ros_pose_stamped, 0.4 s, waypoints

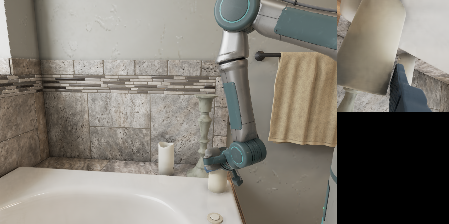R 537 41 92, 77 -28 -57, 34 94 0, 90. Camera 29 647 461, 77 -61 -19, -62 -78 1
pose: {position: {x: 0.5371, y: 0.0413, z: 0.0923}, orientation: {x: 0.155, y: 0.872, z: -0.081, w: 0.457}}
gripper: {position: 0.0900}

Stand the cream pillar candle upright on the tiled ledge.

pose: {position: {x: 0.5365, y: 0.0412, z: 0.0919}, orientation: {x: 0.154, y: 0.873, z: -0.082, w: 0.456}}
gripper: {position: 0.0491}
